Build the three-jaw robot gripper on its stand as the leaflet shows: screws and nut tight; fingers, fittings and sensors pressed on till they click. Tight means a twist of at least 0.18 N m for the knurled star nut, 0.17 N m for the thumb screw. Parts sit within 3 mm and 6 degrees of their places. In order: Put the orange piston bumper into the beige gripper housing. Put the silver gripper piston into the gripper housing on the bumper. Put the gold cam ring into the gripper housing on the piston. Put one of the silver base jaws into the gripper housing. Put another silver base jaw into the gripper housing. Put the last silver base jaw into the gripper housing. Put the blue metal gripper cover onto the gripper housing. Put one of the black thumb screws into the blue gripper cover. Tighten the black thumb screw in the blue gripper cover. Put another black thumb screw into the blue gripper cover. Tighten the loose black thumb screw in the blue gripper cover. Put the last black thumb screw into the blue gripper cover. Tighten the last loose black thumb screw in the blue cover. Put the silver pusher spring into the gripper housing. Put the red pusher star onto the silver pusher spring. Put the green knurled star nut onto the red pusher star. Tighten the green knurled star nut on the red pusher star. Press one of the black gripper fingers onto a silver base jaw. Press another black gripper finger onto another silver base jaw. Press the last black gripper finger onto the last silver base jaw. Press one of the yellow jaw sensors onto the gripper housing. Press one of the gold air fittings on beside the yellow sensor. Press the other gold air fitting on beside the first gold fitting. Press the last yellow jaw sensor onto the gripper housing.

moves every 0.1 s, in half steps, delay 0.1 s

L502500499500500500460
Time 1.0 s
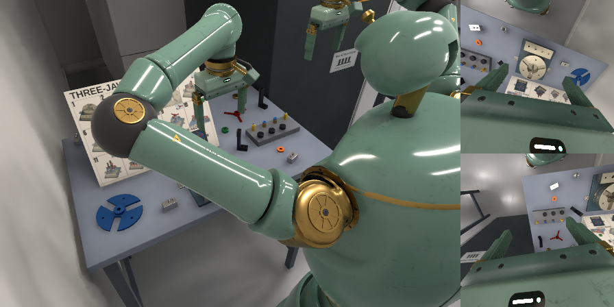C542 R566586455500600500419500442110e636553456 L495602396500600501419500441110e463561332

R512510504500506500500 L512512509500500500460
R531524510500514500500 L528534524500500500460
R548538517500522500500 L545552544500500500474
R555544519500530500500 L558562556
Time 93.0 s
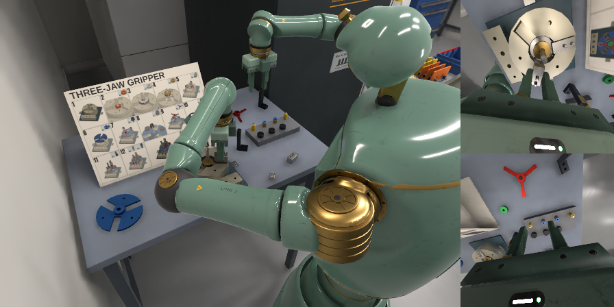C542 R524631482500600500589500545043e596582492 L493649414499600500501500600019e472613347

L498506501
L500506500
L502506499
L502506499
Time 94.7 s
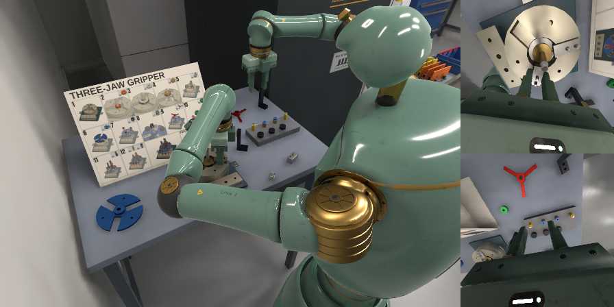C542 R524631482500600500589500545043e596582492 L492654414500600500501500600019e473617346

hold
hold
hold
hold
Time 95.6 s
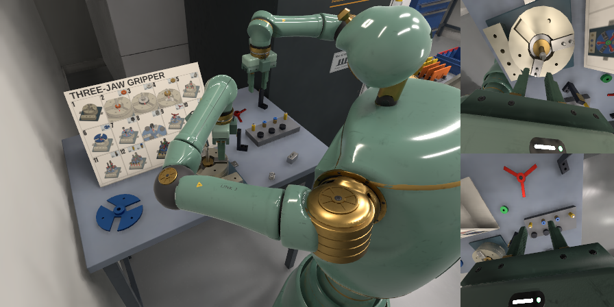C542 R524631482500600500589500545043e596582492 L494646415499600500498500600032e472611348

L597474529500466500500e524460555
L602486530500464500500e531464559
L599492529500462500500e536468560
L602496530502462499500
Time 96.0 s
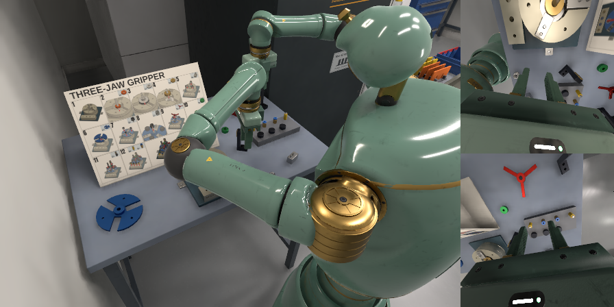C542 R524631482500600500589500545043e595582492 L515641421499600500473500596032e477602359

L602502530502462499500
L600504531502462499500
R501498497 L600510531502462499500
L597520529502464499500
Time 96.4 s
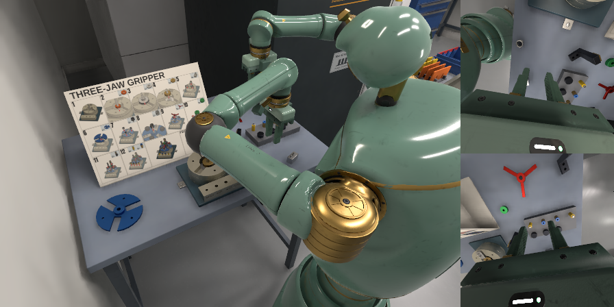C542 R524631482500600500589500545043e595582492 L536642427499600500447500585032e487596372

L583538526500468500500e556516546
L566552519502472499500
L537556510501482497500
L514546504501492497500
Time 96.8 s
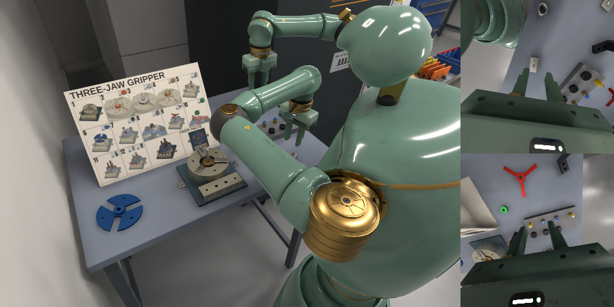C542 R524631482500600500589500545043e595581492 L553651432499600500430500571032e499597382

L503528501
hold
hold
hold
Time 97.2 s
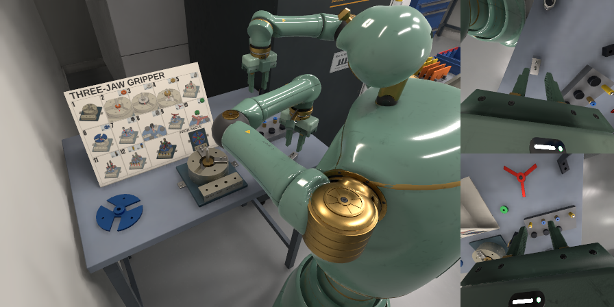C542 R524631482500600500589500545043e595582492 L553656432500600500428500570032e500601383

L501504497500498500500
L502510495
L504512492500498500500
L504512492
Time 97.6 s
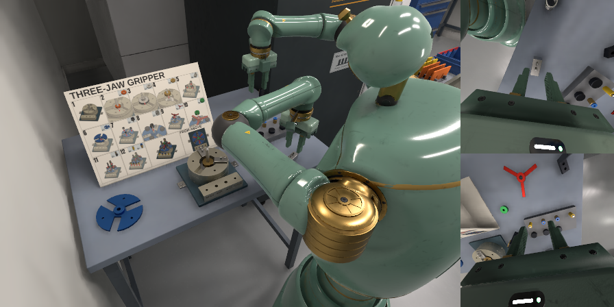C542 R524631482500600500589500545043e596582492 L554657432500600500428500569032e500602383

L502518495
L501524497
L499526498
L499522498
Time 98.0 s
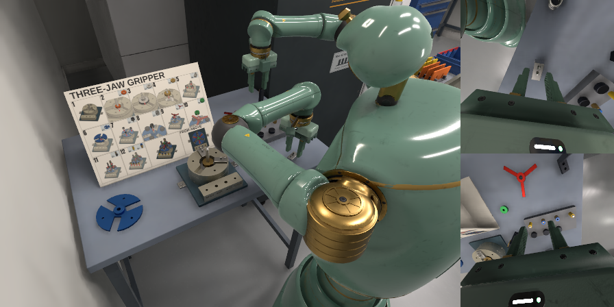C542 R524631482500600500589500545043e596582492 L554662431500600500427500569032e500605382

L499518498
L500514500
hold
L502502499
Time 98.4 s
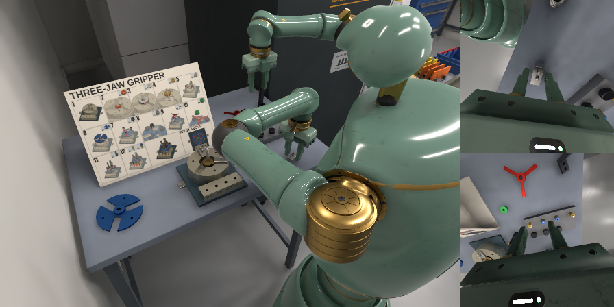C542 R524631482500600500589500545043e596582492 L554666431500600500427500568032e500607382

hold
hold
L502498499500500500468
hold
hold
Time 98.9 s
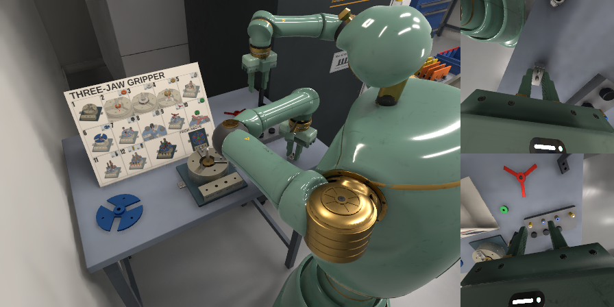C542 R524631482500600500589500545043e595582492 L554666431500600500427500569019e500608382

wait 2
L499490498
L499480498
L500470500
L500462500
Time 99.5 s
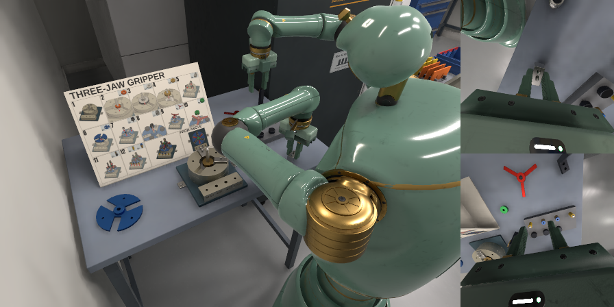C542 R524631482500600500589500545043e595582492 L554663431500600500427500568019e500606382

L502460499
L502462499
L502476499
L500490500
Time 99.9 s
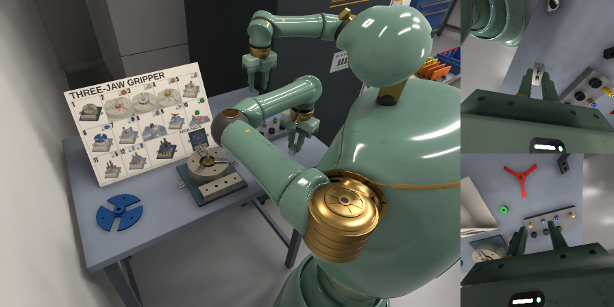C542 R524631482500600500589500545043e596582492 L554656431500600500427500569019e500600382

hold
hold
L480476492501498502500e483492489
L458456483501496502500e466476476
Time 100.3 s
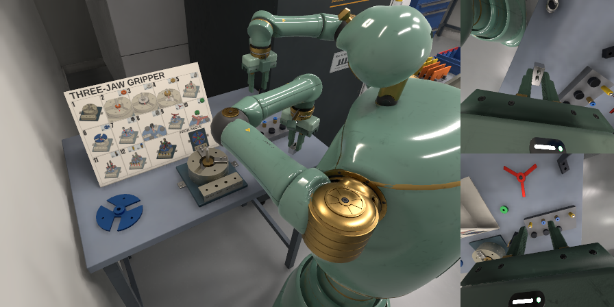C542 R524631482500600500589500545043e595582492 L553655431500600500427500568019e500600382

L432448475500494500500
L415452470499492498500
L406454467500490500500
L405456465498490501500
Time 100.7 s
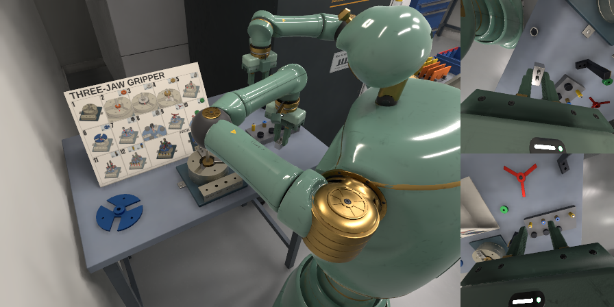C542 R524631482500600500589500545043e595582492 L538645426500600501424500565019e490594374

L403458464498492501500
L401458465498492501500e453482432
L401460465500490500500
L401462465500490500500
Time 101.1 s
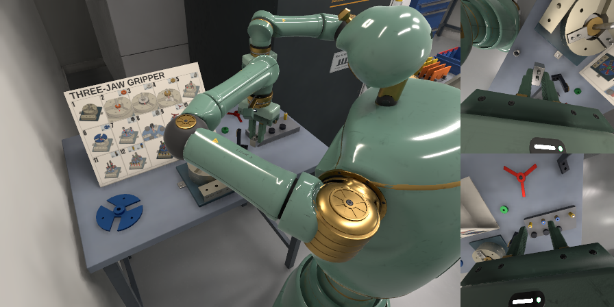C542 R524631482500600500589500545043e596582492 L517636419500600500420500560019e478589360

L401464465498490501500
L401466465498492501500
L399474466501492502500
L398486464501490502500
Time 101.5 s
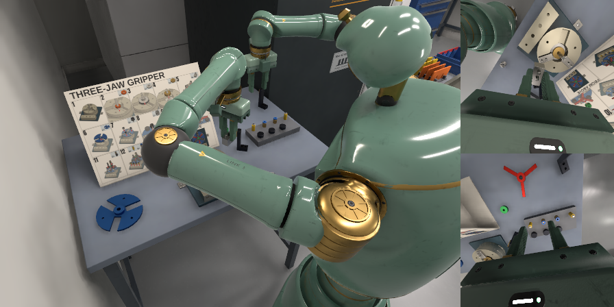C542 R524631482500600500589500545043e596582492 L496629412500600500416500554019e472585346

L408514467498490501500e482528453
L422542472498494501500e484546461
L454570482e489558474
L485582493501498502500e493562487
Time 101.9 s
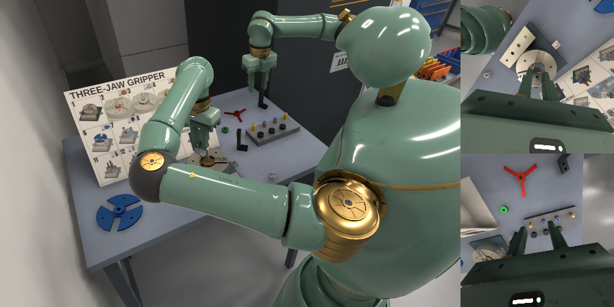C542 R524631482500600500589500545043e596582492 L478634406500600500413500550019e468591335

L501574497
L502552499
L502524499
hold
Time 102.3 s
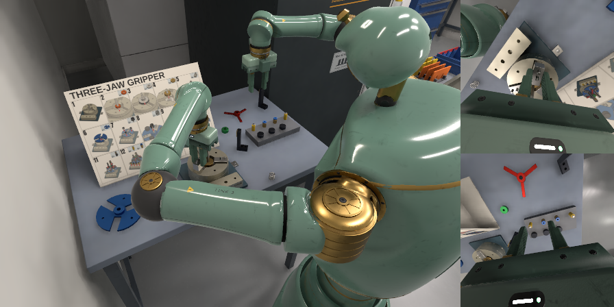C542 R524631482500600500589500545043e595582492 L477648405500600500413500549019e467602334

L502498499
hold
L502500499
L502502499500502500500
L504506501500504500500
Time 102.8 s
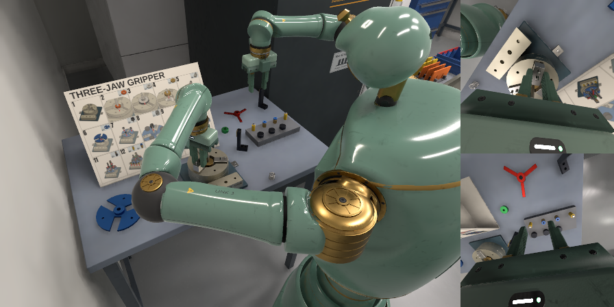C542 R524631482500600500589500545043e595582492 L477648405500600500413500549019e467602334

L503508501
L503508501
L502506499
L502506499
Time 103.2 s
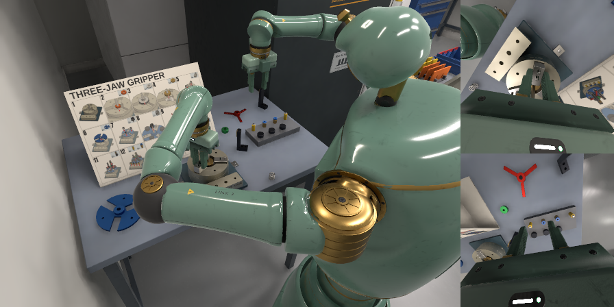C542 R524631482500600500589500545043e595582492 L477650406500600500414500550019e467604334

hold
hold
hold
L501504497
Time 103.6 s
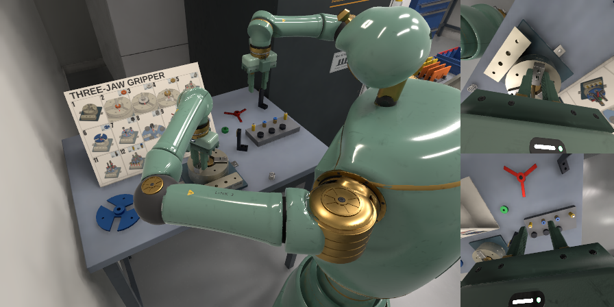C542 R524631482500600500589500545043e595582492 L477651406500600500414500550019e467604334

L499508498
L499508498
L499506498
hold
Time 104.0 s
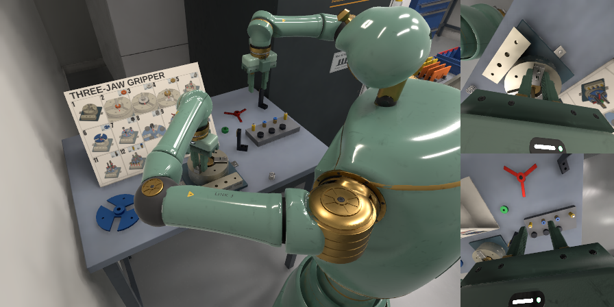C542 R524631482500600500589500545043e595582492 L477653406500600500414500550019e467606334

L502500499
hold
hold
L502498499500500500522
hold
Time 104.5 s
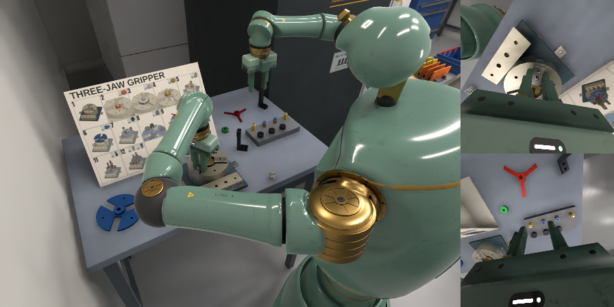C542 R524631482500600500589500545043e595582492 L477654406500600500414500550022e467606334

hold
hold
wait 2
L497470497
L489442493
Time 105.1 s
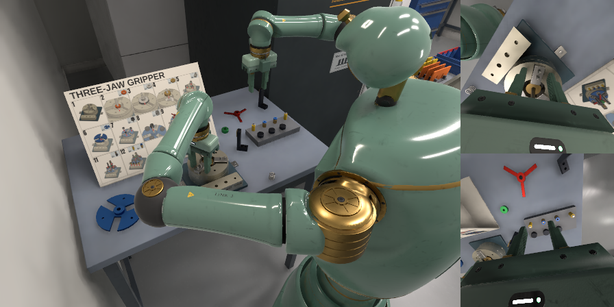C542 R524631482500600500589500545043e595582492 L477653405500600500414500551041e467606334

L459442479500502500500
L427462462500504500500
L408482454499506498500
L404496451500506500500
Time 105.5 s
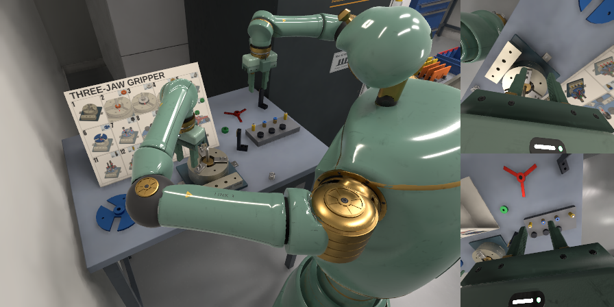C542 R524631482500600500589500545043e595582492 L466643400500600500415499552041e466600329

L404502451500506500500
L404506449498506501500e500520475
L404510449499504503500
L404514451501504502500
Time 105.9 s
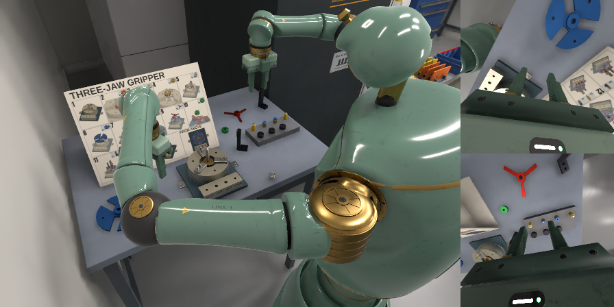C542 R524631482500600500589500545043e596582492 L445644390501600500417501556041e465602322

L407520452501506502500
L409530453499506503500
L423546461499506503500
L441558472
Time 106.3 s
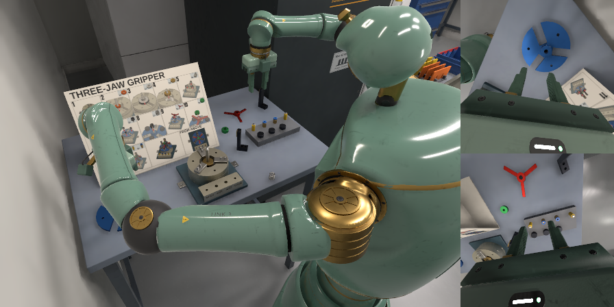C542 R524631482500600500589500545043e596582492 L426649380501600500420501559041e465606320

L469556483501502502500
L489544493
L497526499
hold
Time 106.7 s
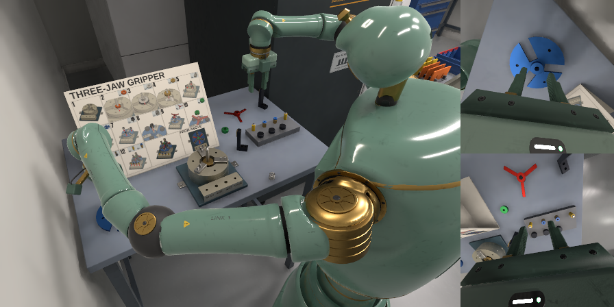C542 R524631482500600500589500545043e595582492 L419660377501600500421500561041e466612322

hold
hold
L504510499
L506520498
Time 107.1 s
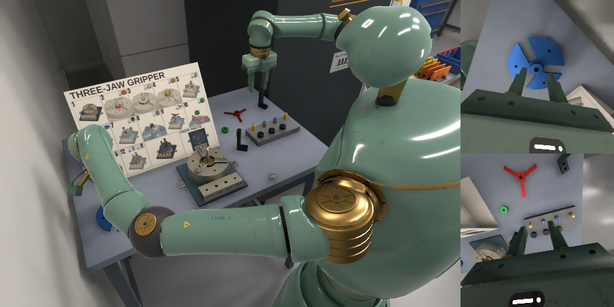C542 R524631482500600500589500545043e595582492 L419660377500600500420500561041e466613322

L504524499500498500500
L502522499
L502520499
L500514500
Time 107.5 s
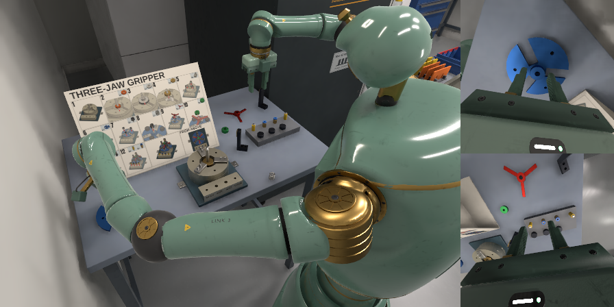C542 R524631482500600500589500545043e595582492 L420666377500600500420500560041e467615321

L500508500
hold
hold
hold
L502498499500500500460
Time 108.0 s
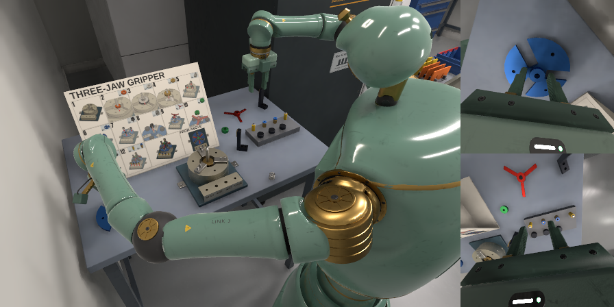C542 R524631482500600500589500545043e595582492 L420667377500600500420500560041e467616322

hold
hold
hold
L500494500
L500486500
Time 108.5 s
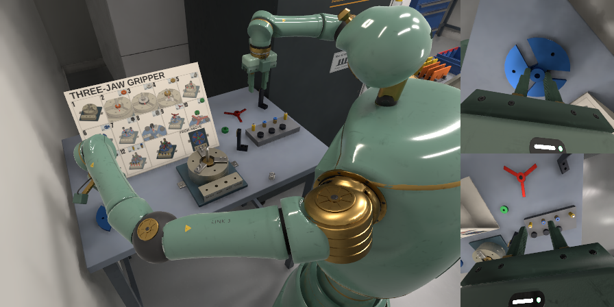C542 R524631482500600500589500545043e595582492 L420667377500600500420500560027e467616321

L502474499
L502464499
L502458499
L500458500
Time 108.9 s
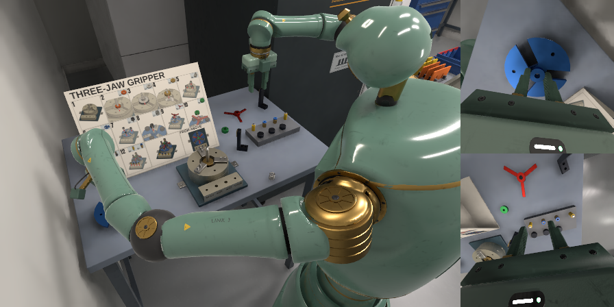C542 R524631482500600500589500545043e595582492 L420662377500600500420500560027e467614321

L500468500
L502484499
hold
hold
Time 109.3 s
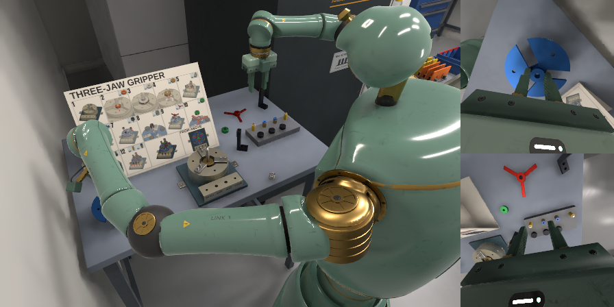C542 R524631482500600500589500545043e595582492 L420657377500600500420500560027e466611321

hold
L516476509500504500500
L533454520500506500500
L556444533500512500500
L572448543500518500500
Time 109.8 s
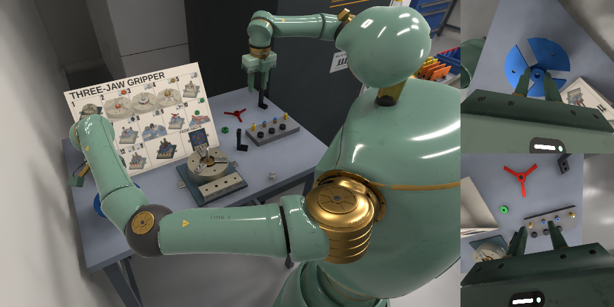C542 R524631482500600500589500545043e595582492 L423652379500600500421500562027e466609321

L580450548500522500500
L583450549499522498500
L583450549499522498500
L583452549499522498500
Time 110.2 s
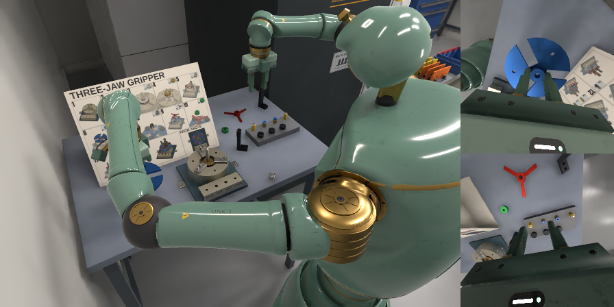C542 R524631482500600500589500545043e595582492 L439642388499600500431499572027e465604322

L583454549499520498500
L583454549500520500500
L586456551500522500500
L586460551502522499500
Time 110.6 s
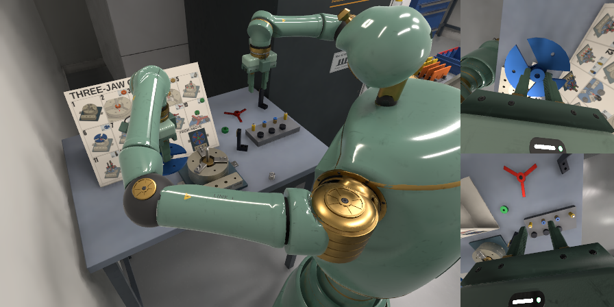C542 R524631482500600500589500545043e595582492 L456633399499600500443500582027e466597329

L586470552501522497500
L586480551499520498500
L575506544500518500500
L561530534500514500500
